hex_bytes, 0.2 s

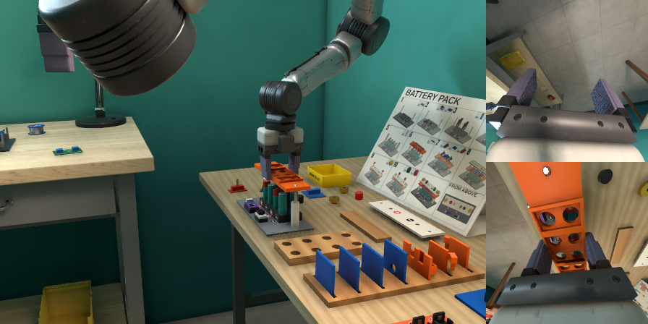R 81 330 1112, 0 100 0, 96 0 29, 56. L -229 45 714, 0 100 0, -23 0 -97, 94. Base. Camera 439, 0 26 96, 100 1 0

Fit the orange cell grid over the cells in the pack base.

7FB7FE841800800800867800800800800800800000800800800
